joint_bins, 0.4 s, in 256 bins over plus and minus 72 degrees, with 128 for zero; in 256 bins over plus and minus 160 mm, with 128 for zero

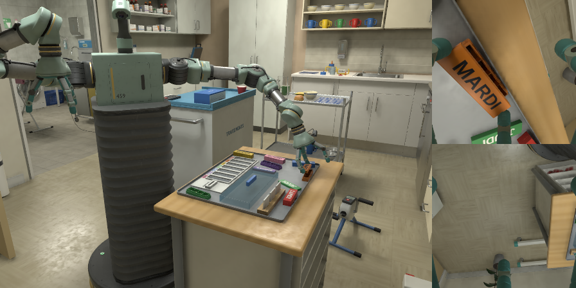R joints 104 53 -71 121 -123 143 107, 374 -253 392, 0 0 -100, 0 100 0, 142, tips 0 -82 147, 71 41 147, -71 41 147. L joints 62 85 -95 77 -116 40 39, 412 713 65, 37 27 -89, 63 62 46, 117, tips 0 66 146, 58 -33 146, -58 -33 146. Torso joints 370. Base. Camera 1453 -160 584, -88 35 -31, 37 93 0

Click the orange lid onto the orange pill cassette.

128 128 128 128 128 128 128 255 128 128 128 128 128 128 128 128 128 127 126 128 125 130 126 128 184 128 128 128 127 128 129 128 128 128 128 128 128 128
